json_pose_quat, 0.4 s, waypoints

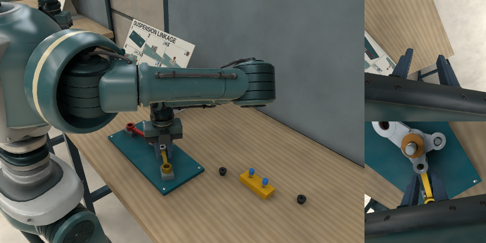R 306 -168 49, 0 0 -100, 74 -67 0, 24. L 329 313 278, 0 0 -100, -57 82 0, 46. Base. Camera -222 -638 687, 65 49 -59, 60 -80 -1
{"right": {"position": [0.306, -0.168, 0.049], "rotation": [0.001, -0.914, -0.405, 0.002], "gripper": 0.024}, "left": {"position": [0.329, 0.313, 0.278], "rotation": [0.000, 0.297, -0.955, 0.000], "gripper": 0.046}, "base": [0.000, 0.000, 0.000]}

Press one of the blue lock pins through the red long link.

{"right": {"position": [0.307, -0.169, 0.113]}}
